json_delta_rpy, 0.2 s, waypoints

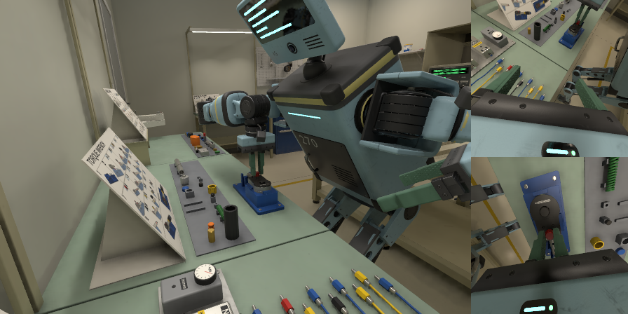R 330 -27 97, 0 -1 -100, 100 -1 0, 16. L 274 406 195, 34 -75 -58, -91 -41 0, 110. Base. Camera 631 651 368, -31 -91 -28, -94 34 -6

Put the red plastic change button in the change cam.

{"right": {"position": {"x": 0.1, "y": 0.5, "z": -1.0}, "grip": 0.00}, "left": {"position": {"x": -0.1, "y": 0.2, "z": -0.1}, "rotation": {"roll": 0.2, "pitch": 0.5, "yaw": 0.4}}, "base": {"forward": 0.1, "left": -0.4, "turn_left": 0.0}}
